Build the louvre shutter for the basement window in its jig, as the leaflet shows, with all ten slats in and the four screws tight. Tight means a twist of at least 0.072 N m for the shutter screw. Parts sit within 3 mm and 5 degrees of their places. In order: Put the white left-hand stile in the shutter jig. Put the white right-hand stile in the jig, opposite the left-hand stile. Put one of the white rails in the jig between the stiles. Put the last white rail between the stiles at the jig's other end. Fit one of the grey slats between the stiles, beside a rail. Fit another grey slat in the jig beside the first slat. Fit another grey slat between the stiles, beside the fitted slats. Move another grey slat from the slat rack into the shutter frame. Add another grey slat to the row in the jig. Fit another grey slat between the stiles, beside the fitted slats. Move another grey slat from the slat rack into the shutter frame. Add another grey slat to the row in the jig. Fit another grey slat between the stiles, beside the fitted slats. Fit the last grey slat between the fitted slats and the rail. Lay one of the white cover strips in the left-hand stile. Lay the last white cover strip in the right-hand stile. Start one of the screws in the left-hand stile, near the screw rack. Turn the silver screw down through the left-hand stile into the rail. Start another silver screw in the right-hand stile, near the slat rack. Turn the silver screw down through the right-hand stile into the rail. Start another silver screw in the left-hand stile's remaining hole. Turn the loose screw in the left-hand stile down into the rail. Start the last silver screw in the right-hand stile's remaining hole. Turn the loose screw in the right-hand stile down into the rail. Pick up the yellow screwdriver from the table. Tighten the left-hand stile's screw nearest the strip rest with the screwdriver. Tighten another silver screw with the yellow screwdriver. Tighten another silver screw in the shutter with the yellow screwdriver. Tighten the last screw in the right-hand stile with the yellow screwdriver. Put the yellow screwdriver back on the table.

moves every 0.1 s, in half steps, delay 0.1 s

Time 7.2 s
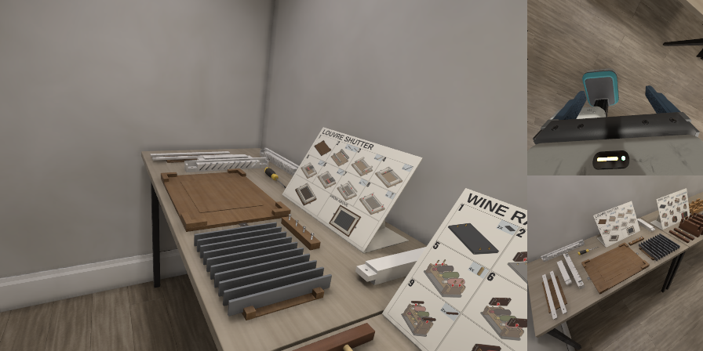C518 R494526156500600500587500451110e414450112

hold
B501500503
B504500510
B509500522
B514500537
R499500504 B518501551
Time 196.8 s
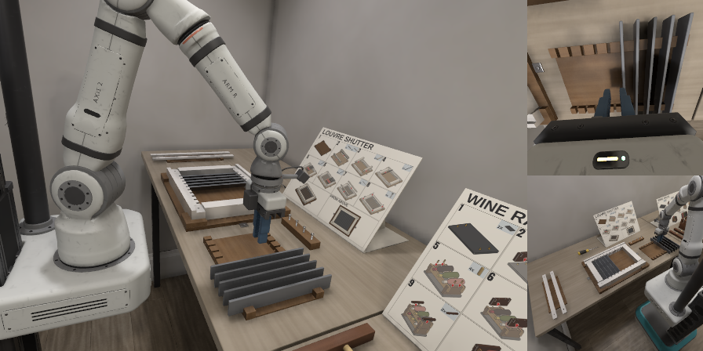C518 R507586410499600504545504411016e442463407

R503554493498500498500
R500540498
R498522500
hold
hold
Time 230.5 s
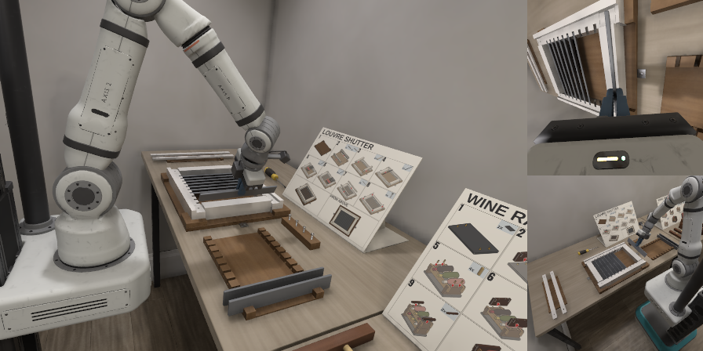C518 R490578464478583551537555425005e441463415

R464510592522502508500
R471516576519500507500
R478522559513500506500
R486528537507500505500
R491530520
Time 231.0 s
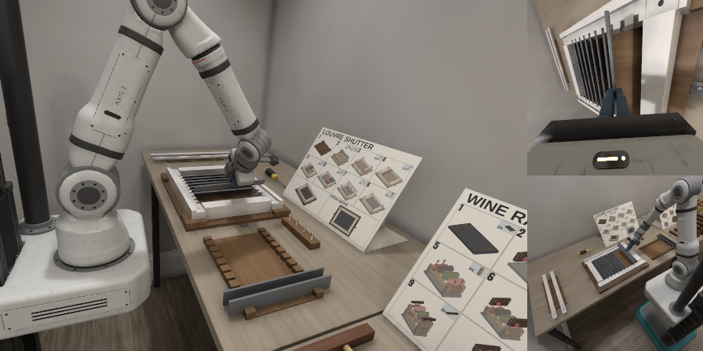C518 R483582486473572564532569435005e447466423

R497520507
hold
hold
hold
hold
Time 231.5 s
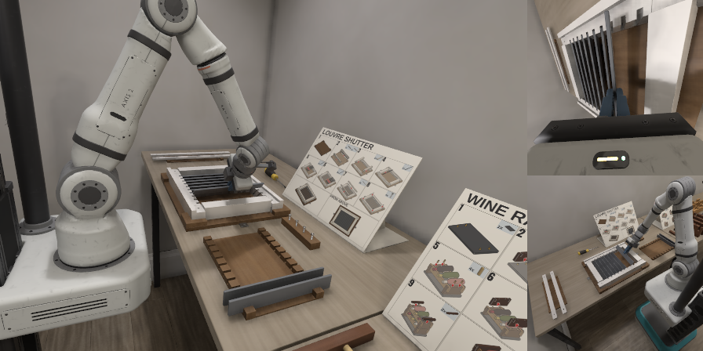C518 R482586488472571564532570436005e451468426

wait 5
R500502500502500500500
R500504500
R498506500502502500500
R498506500
R498504500
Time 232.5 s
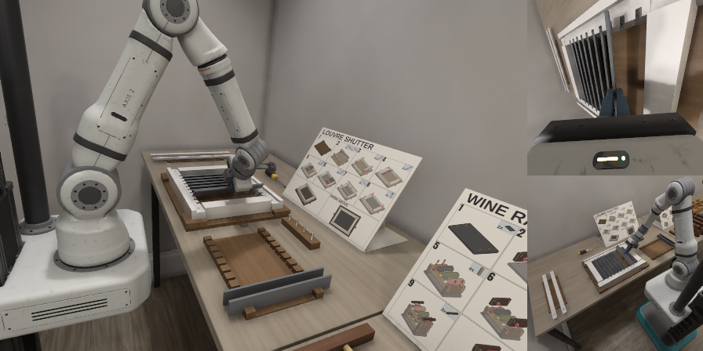C518 R482587488473570565531571437005e451468426

R500504502
R500504502
R500504502
R499504504
hold
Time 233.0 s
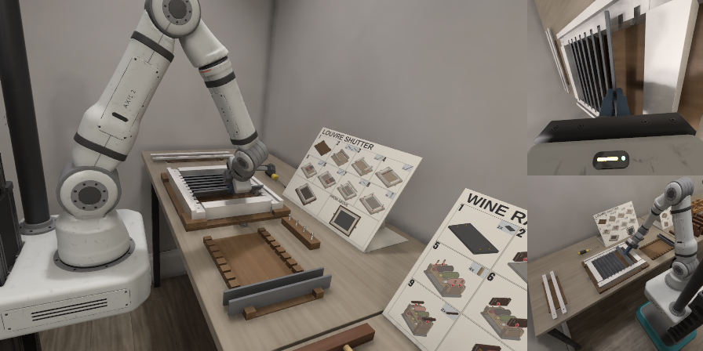C518 R482588489473570566531571437005e452468427

R498502502
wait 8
R498500500500498500500
R496500499500496500500
hold
R498502500
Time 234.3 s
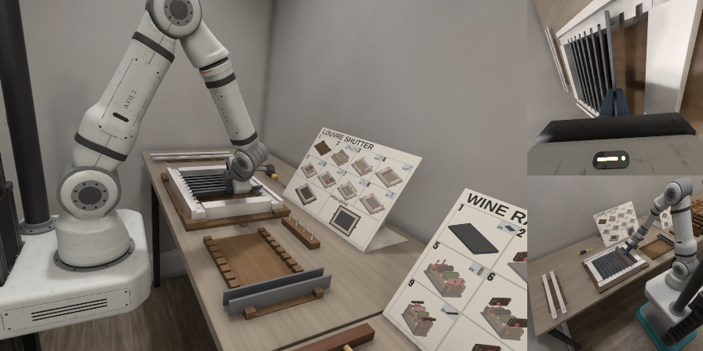C518 R481588489472570565532571437005e453469427

R498504502498498502500
R498504502
R498504502500498500500
R496504503498498500500
R499506504498496500500
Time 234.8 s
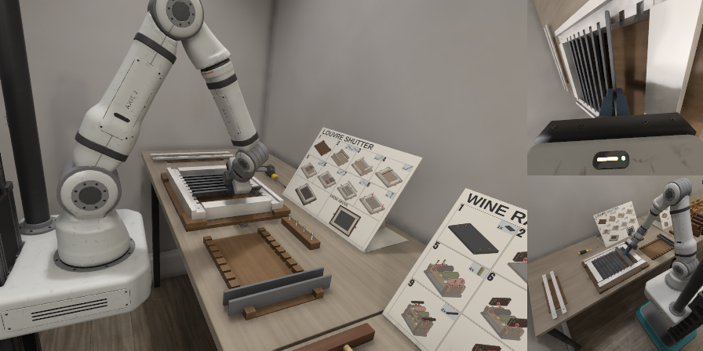C518 R481589490471570565532571437005e453469428

R499506504
R498504502500498500500
R498504502
R498502502498498500500
R500502500
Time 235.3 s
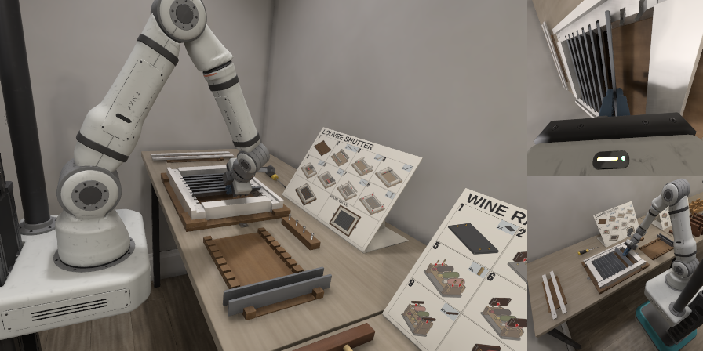C518 R480590491468570564532571437005e455470429

hold
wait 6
R500500500
R498504502
R499506504
R497508507
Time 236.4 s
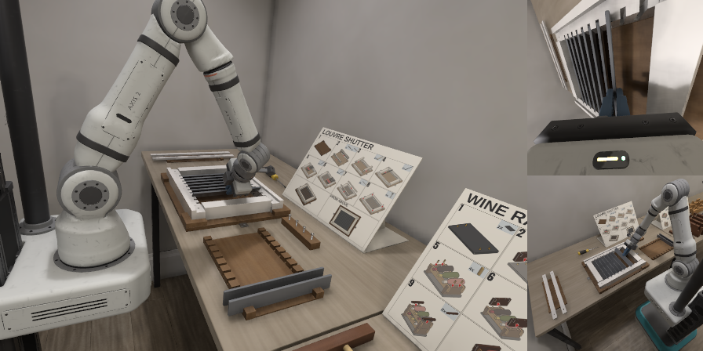C518 R480590491468571563532571437005e455470430

R497508507
R497508507
R497508507
R497508507
R497508507
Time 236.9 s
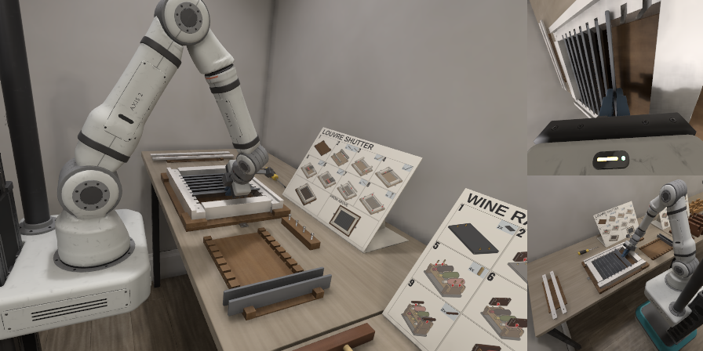C518 R479592493468571563532571437005e456471432

R497508507
R497508505
R498504502
hold
hold
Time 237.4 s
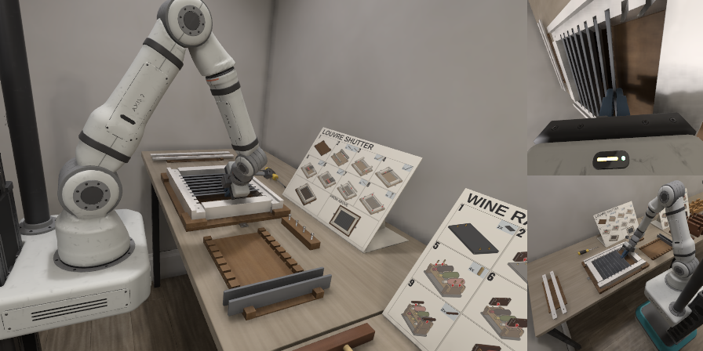C518 R479594494468571563532571437005e457472433

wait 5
R500500500502502500515
R500500500502502500511
hold
R500500500
hold
hold
hold
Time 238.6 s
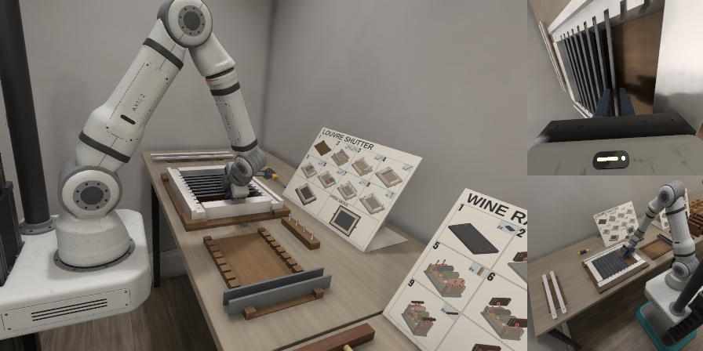C518 R479594494469570564532571437016e457472433

hold
R504486491
R511472482
R515452473
R517440469498500498500
R520440456495498497500
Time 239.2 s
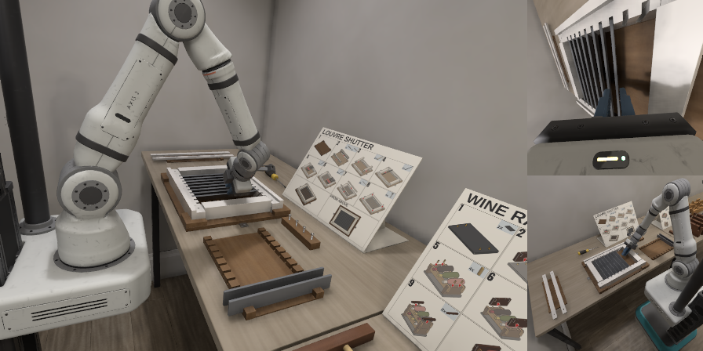C518 R481587490469570564532571437016e454470429

R524452443491498496500
R530472428487500494500
R532488417482500493500
R534494408480500491500
R538494406480500489500
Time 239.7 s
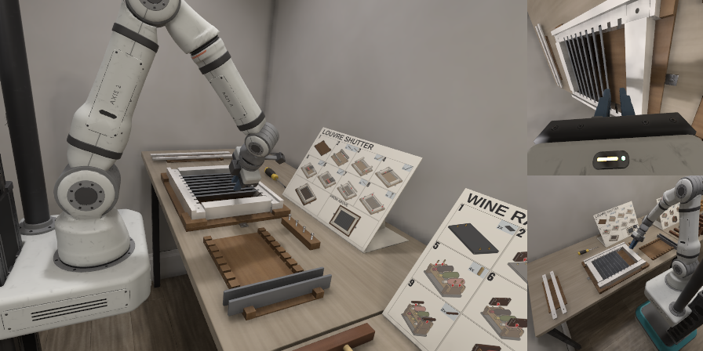C518 R488578473472578556535562430016e445464419

R536494404480500489500
R536496404480500489500
R536498406480500489500
R536500406480500489500
R534502408478500490500
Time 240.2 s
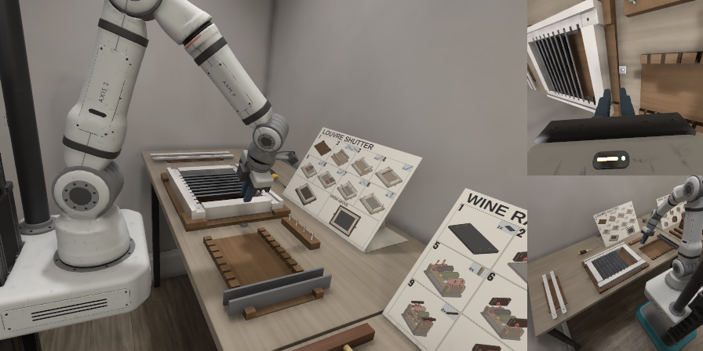C518 R497577448480589542540546421016e441462412

R536504408478500490500
R538506408480500489500
R538508406480500489500
R536510406480500489500
R536512408480498489500
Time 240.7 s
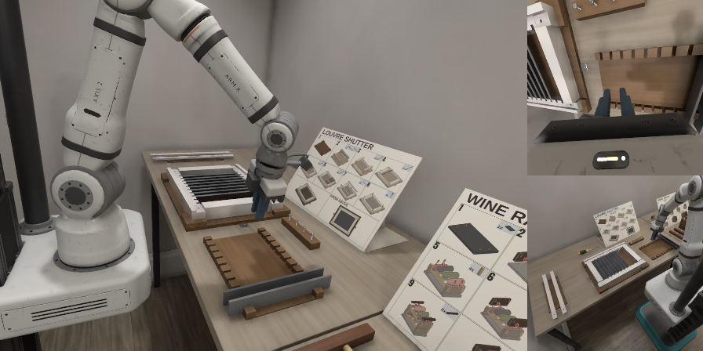C518 R505578424488596525543528414016e440462408

R538514408480498489500
R540514407478500492500
R540514405478500490500
R536516408480500489500
R530526421484500491500
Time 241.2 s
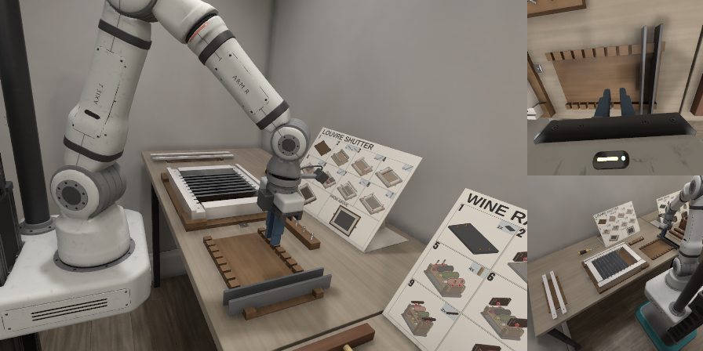C518 R515581399496600508545509411016e445464404

R525538438486500492500
R518552462491500496500
R507558481
R503552493498500498500
R502540498
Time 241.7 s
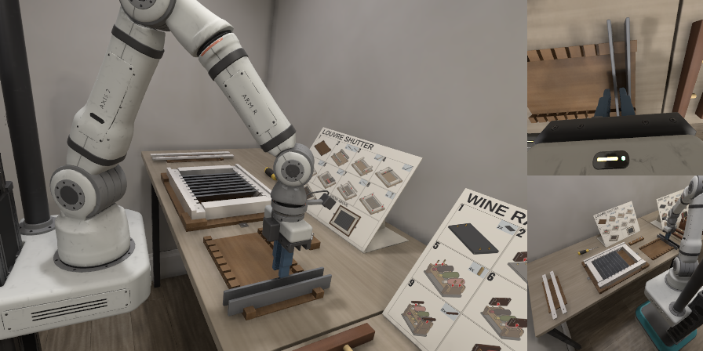C518 R519592388500600500545500411016e453467400

R500522502
hold
hold
hold
R500500500500500500484
hold
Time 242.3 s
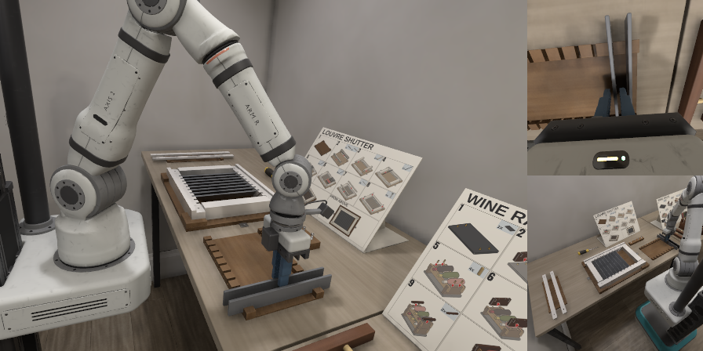C518 R519596388501600500545499411016e457469399

hold
hold
hold
hold
R500484500
R498466500
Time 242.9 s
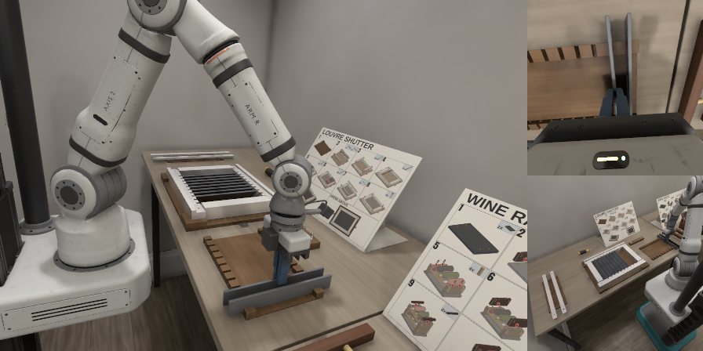C518 R519596388501600500545499411005e457469399

R497446505
R494440513502500502500
R488446535509500504500
R480460558514500508500
R471474578518500509500
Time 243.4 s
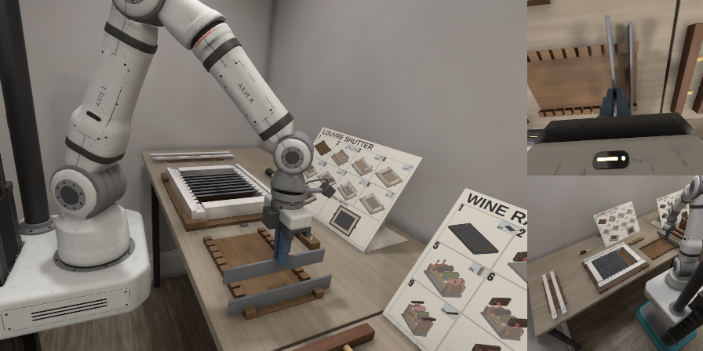C518 R518584391500600502545502411005e448465402

R467482589520500511500
R466488592522500510500
R464488594522500510500
R462490594524500510500
R462490594524500510500
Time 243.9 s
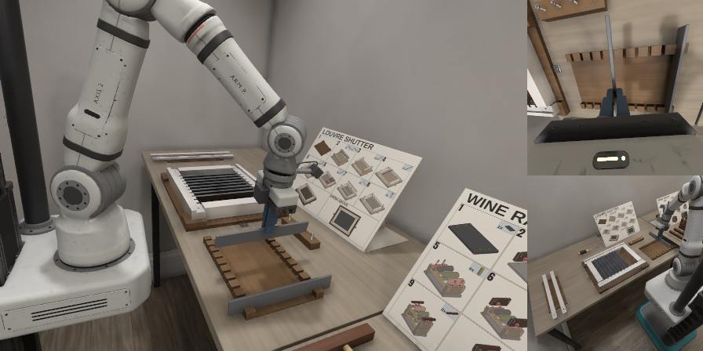C518 R510579413492598519544520412005e443463406

R464492594523502512500
R464494596523502512500
R464498596522500510500
R464500594524500510500
R464502594524500510500
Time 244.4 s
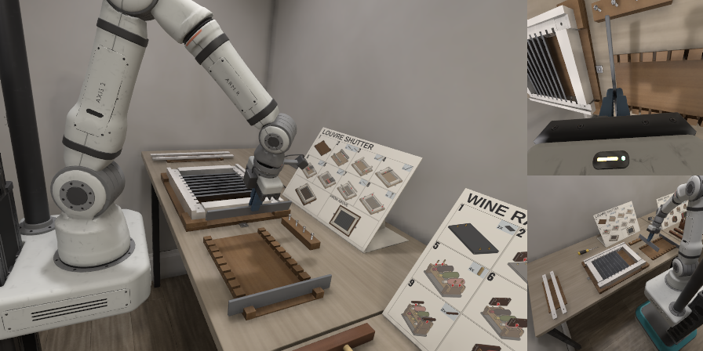C518 R501578438483591537540541418005e441462410

R466502594522502510500
R466504594522502510500
R464506594522502510500
R464506596524500510500
R466508594522500510500
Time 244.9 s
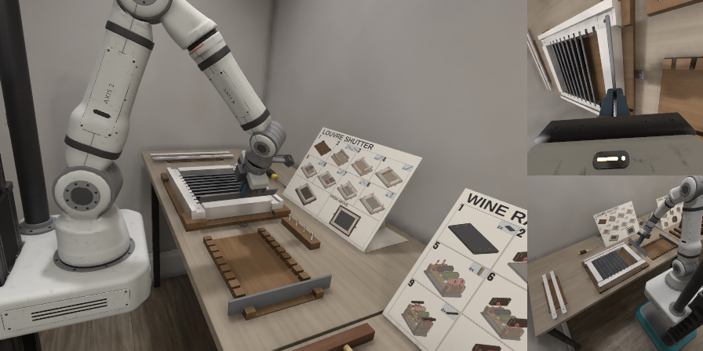C518 R492579463476581554536559428005e444464415

R471514576518500509500
R478520557513502506500
R486528535509502503500
R491530520
R497520507
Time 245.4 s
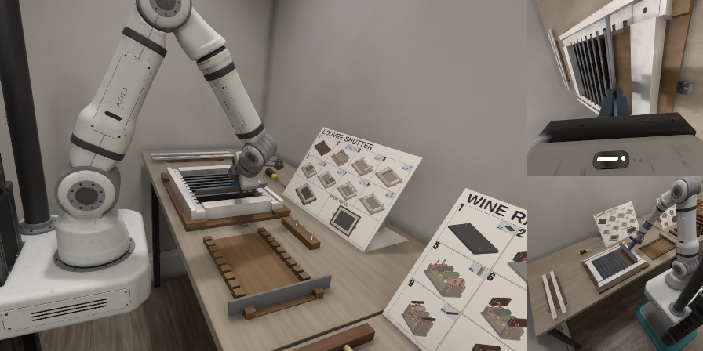C518 R486582480472571564532570436005e450467422

hold
hold
R500500500
hold
hold
hold
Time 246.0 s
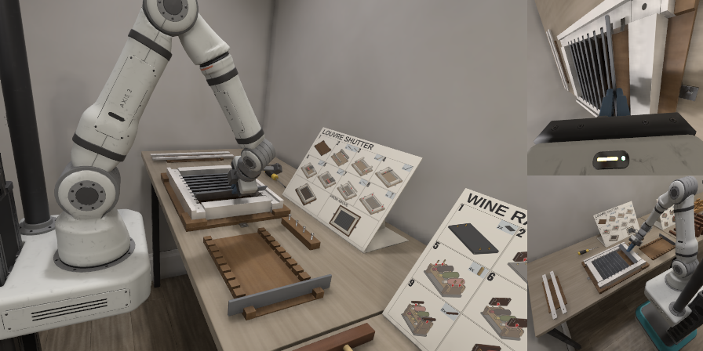C518 R486585482472571565532571437005e452468423

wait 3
R500500500
R500502502
R503504504
hold
R500504500
R500504500
R500506500
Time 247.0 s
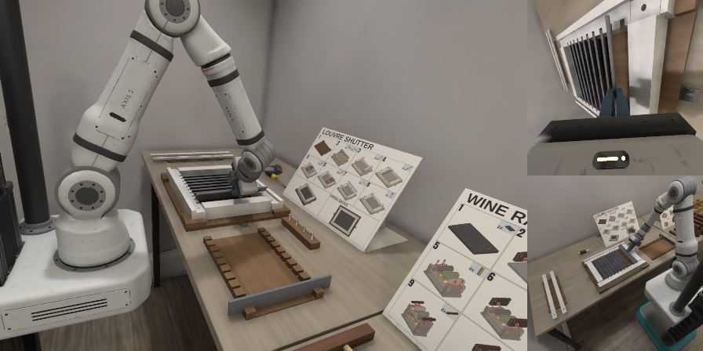C518 R486586482472571565532571437005e453468423

R500504502
R498504502
R498504502
R496504503
hold
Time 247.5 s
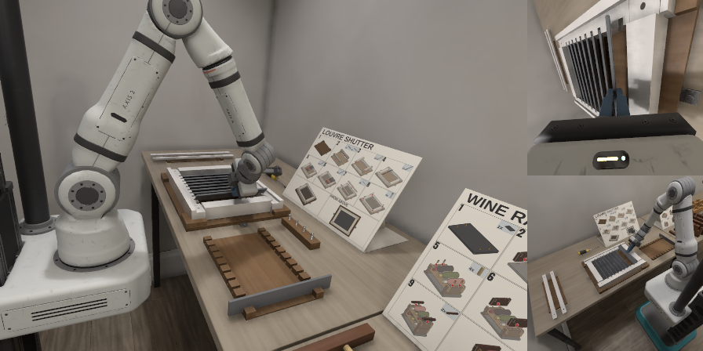C518 R486587482472571565531571437005e454469424

R498502502
hold
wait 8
R498500500502498498500
R496502501
R496504501500498500500
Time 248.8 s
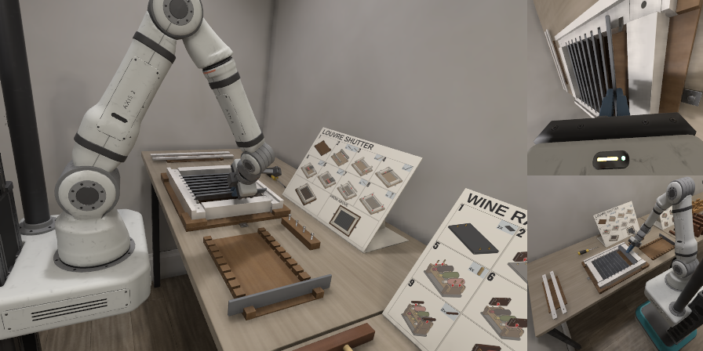C518 R485588483472570565532571437005e454469424

R498504502
R498504502
R499504504500498500500
R499504504
R499504504498496500500
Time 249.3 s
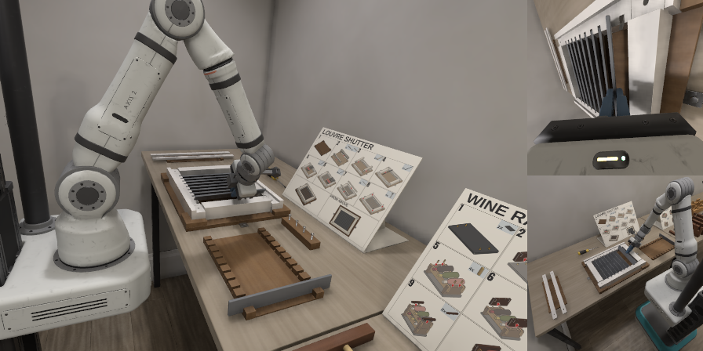C518 R485589484471570565532571437005e455469425

R498504502498498500500
R498504502498498500500
R499504504
R499504504500498500500
R500502502500498500500
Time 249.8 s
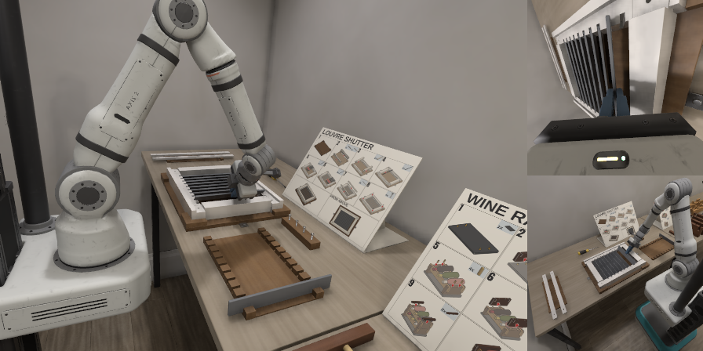C518 R484590485469571564532571437005e456470426

hold
hold
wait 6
R498502500
R498504502
R497506505
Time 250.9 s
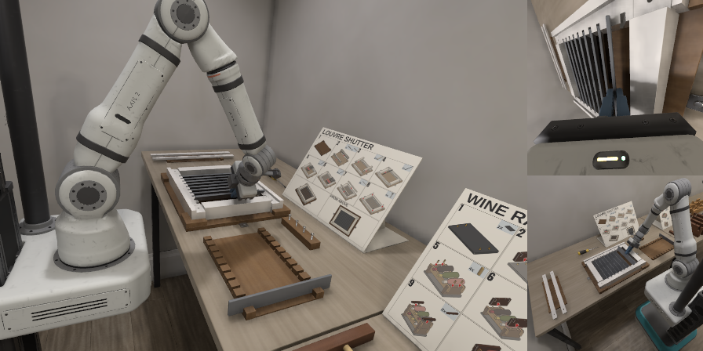C518 R484590485468570564532571437005e457470427

R497506505
R497508505
R497508507
R497508507
R497506507
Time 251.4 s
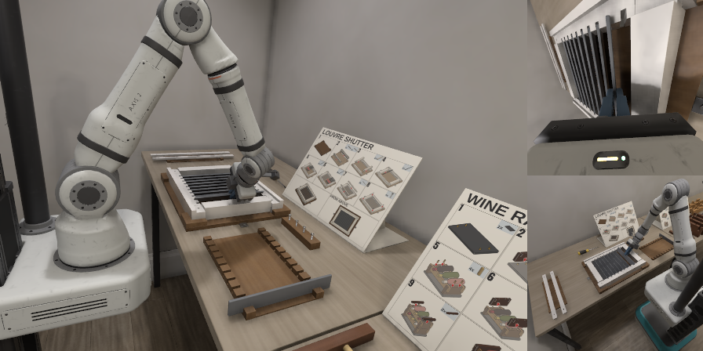C518 R484592487468570564532571437005e458471428

R499504504
hold
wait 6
R500500500500500500514
R500500500500500500507
hold
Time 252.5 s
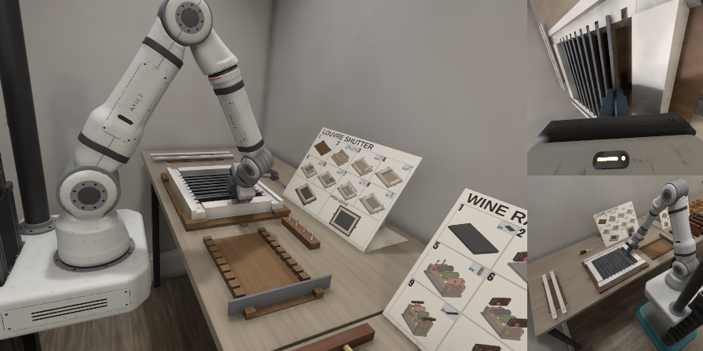C518 R483593487468570564532571437005e458472429

hold
hold
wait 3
R504486491
R509468482
R510446476
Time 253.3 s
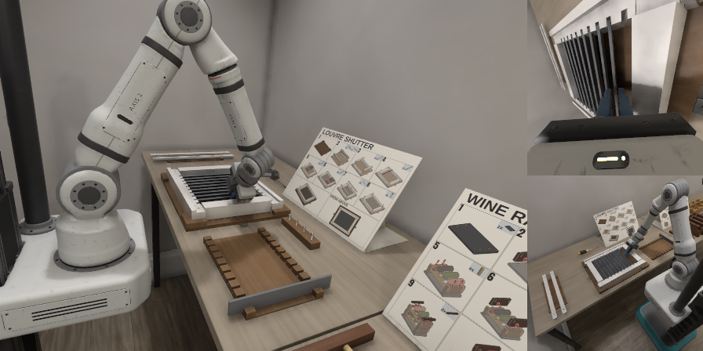C518 R484591486468571564532571437012e458471428

R511436474498500498500
R518446454493500495500
R526464432489500494500
R533482415484500493500
R534492408480500491500
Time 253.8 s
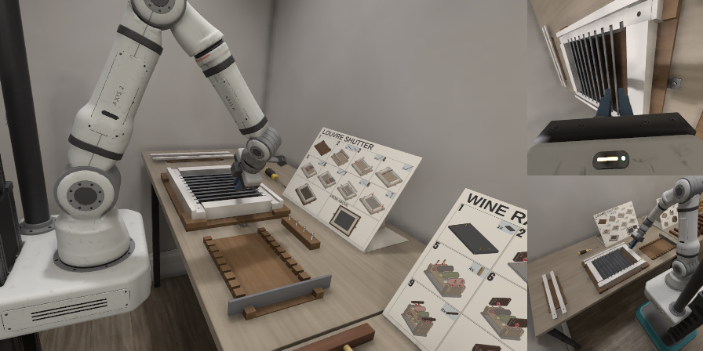C518 R489578474471575560534566433012e448465419

R536498404478500490500
R537498402478500490504
R539498401480500489500
R539498401480500489500
R537500402478500490500
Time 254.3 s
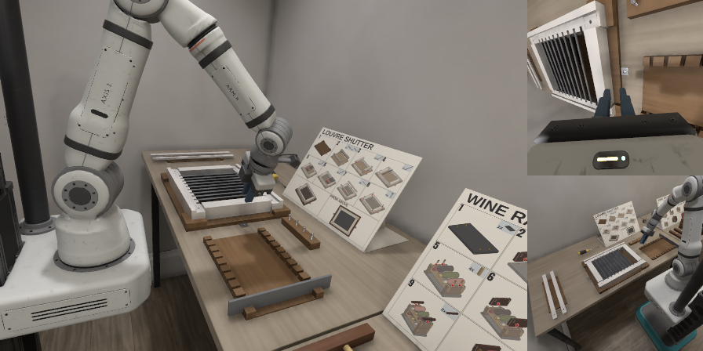C518 R497577451477585547538552424016e443463412

R537502402478500490500
R539504400478500490500
R539506400480500489500
R539508400480500489500
R537508400478498490500
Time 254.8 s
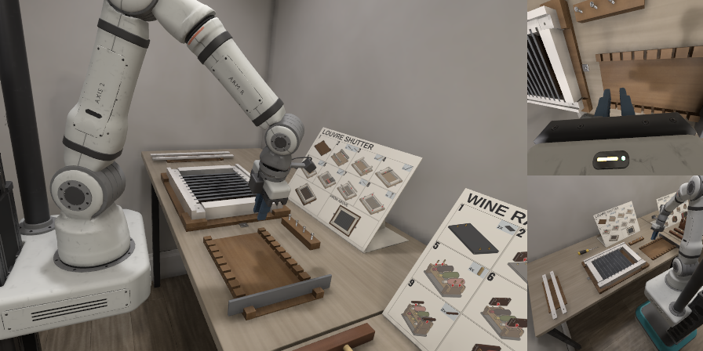C518 R507578423486595529542532415016e443463407

R537510400478498490500
R537514400478500490500
R539514400480500489500
R539514401480500489500
R536518406480500489500
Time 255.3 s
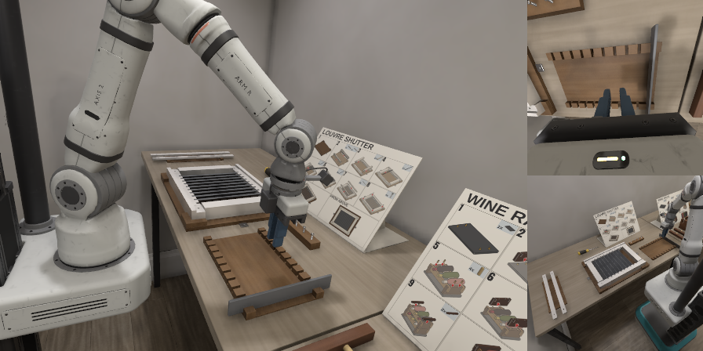C518 R516580397494599512545513411016e446464402

R531524415480500491500
R522538439486500492500
R514550467491500496500
R506550487
R502538498
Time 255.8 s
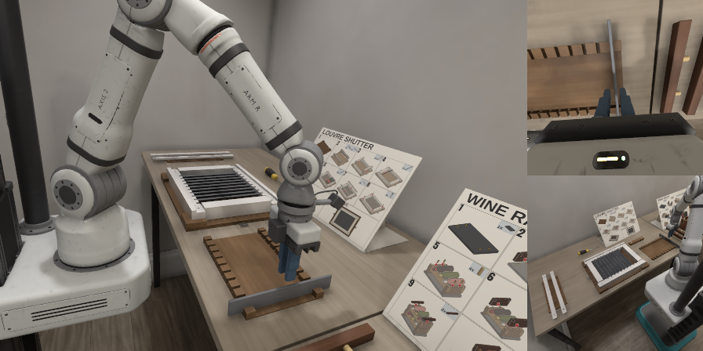C518 R522589381500600500545500411016e453467398

R500522500
hold
hold
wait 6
R500502500
hold
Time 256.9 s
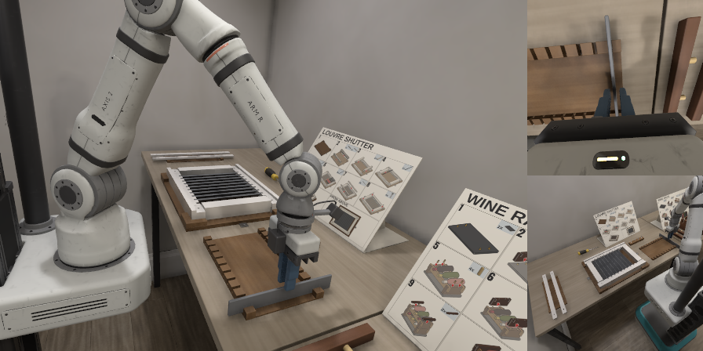C518 R522593381500600499545499411016e457469397

R498506500
R498508500
R498508500
R500508500
R500508500502500500500
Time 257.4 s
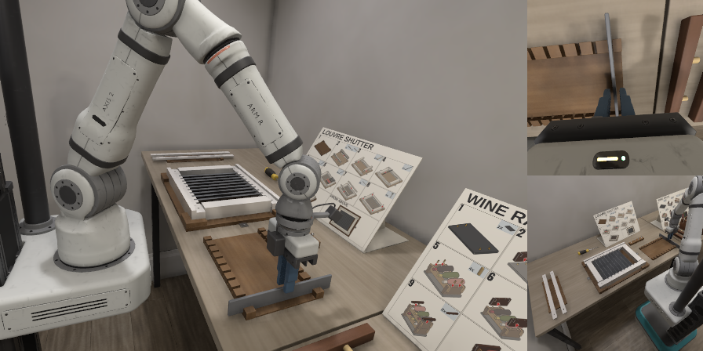C518 R521594381500600499545499411016e458469397

R500506500
R500504500
hold
R500502500
hold
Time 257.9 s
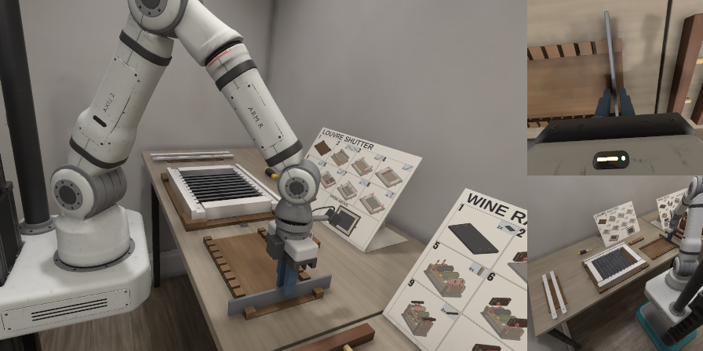C518 R521596381500600500545500411016e459470396

hold
hold
R500500500500500500484
hold
hold
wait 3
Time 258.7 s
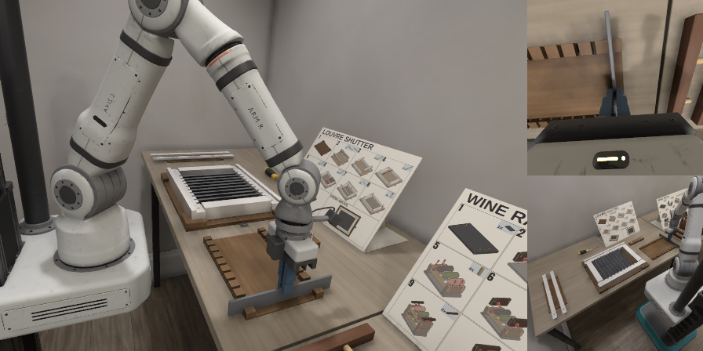C518 R521596381500600500545500411005e459470396

hold
hold
R500482500
R500464500
R499446504
R494440513502500502500
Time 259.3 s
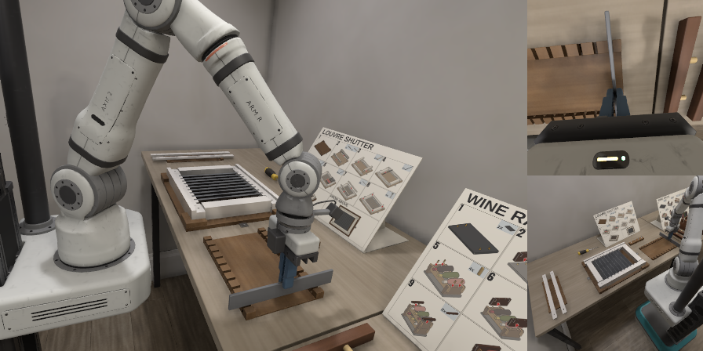C518 R522593381500600500545500411005e457469397

R486446537509500504500
R477458561514500508500
R470474581518500509500
R466482592520500509500
R464488596522502510500
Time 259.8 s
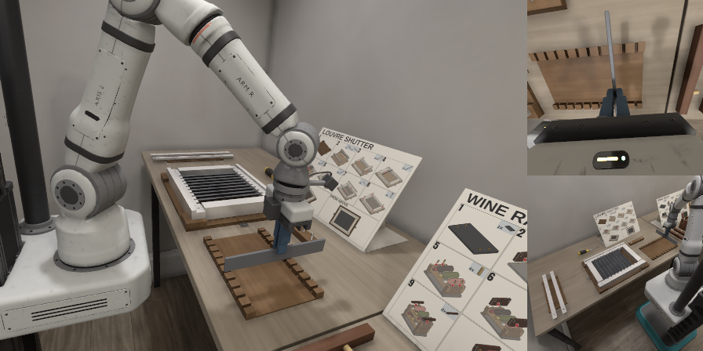C518 R517581395496599510544511411005e448465401

R463488596522502510500
R463490596524500510500
R464488596524500510500
R466492594522500510500
R466494594522500510500
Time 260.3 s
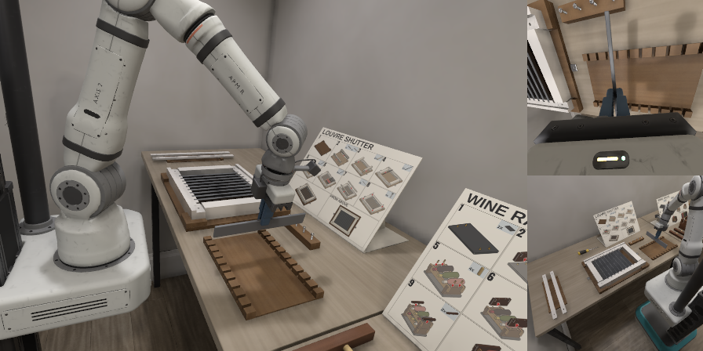C518 R508578420488595529542531415005e443463406

R464496594522500510500
R464498596524500510500
R464502596524502510500
R464504596522502510500
R464506594522500510500
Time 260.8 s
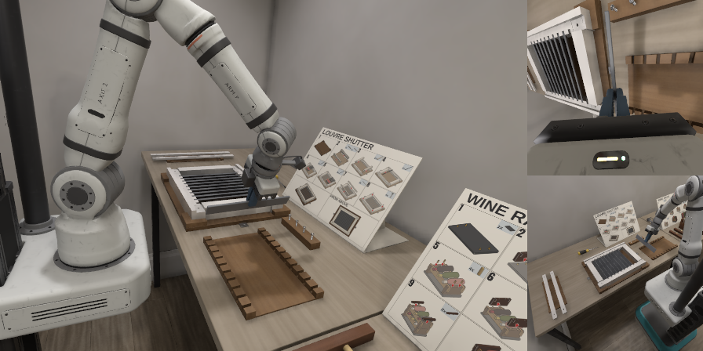C518 R499577444480586547538550423005e443463410

R464506594522500510500
R464508594524502510500
R466508592522502510500
R471514576518500509500
R478522559513500506500
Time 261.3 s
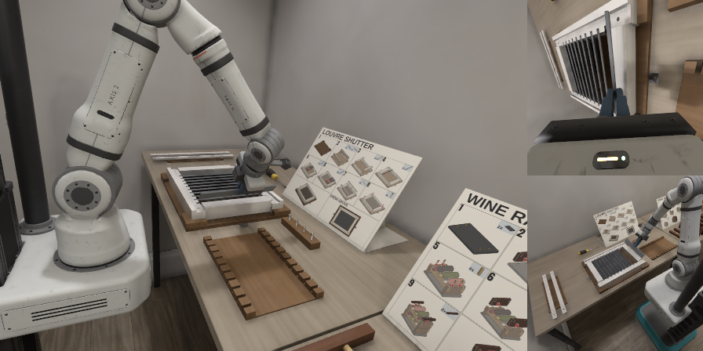C518 R490579469474574562533567433005e447465416

R486528537
R491528520
R497518507
R498508500
hold
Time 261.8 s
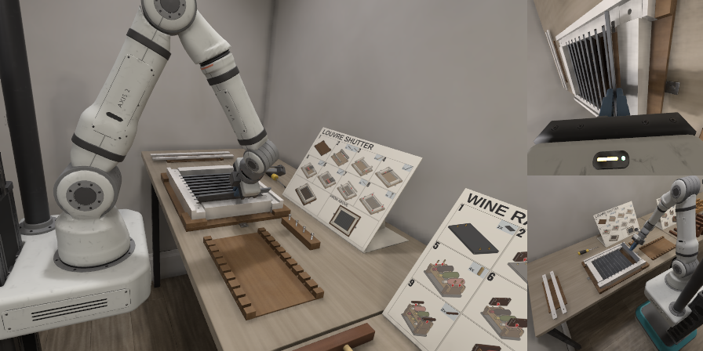C518 R488585476473571565532570436005e452467420

hold
hold
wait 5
R502500500502500502500
R502502500
R502504500
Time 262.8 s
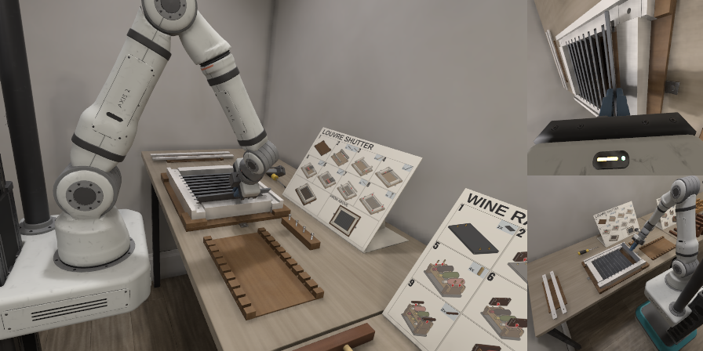C518 R488585476472570565531571437005e453467420

R502504500
R502504500
R502506500
R500506500
R500504500
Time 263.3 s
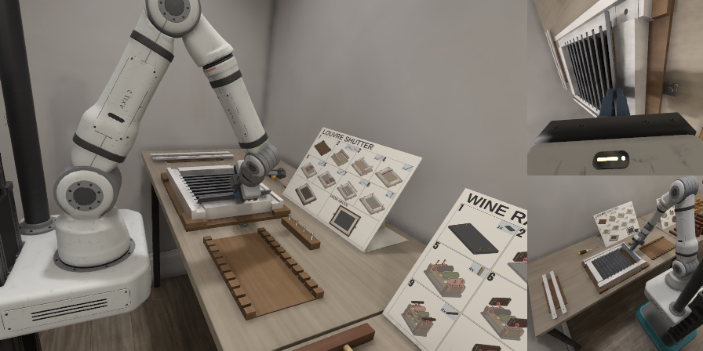C518 R488586475472570566531571437005e454468421

R498504500
R498504500
R498504502
R498504502
R499504504
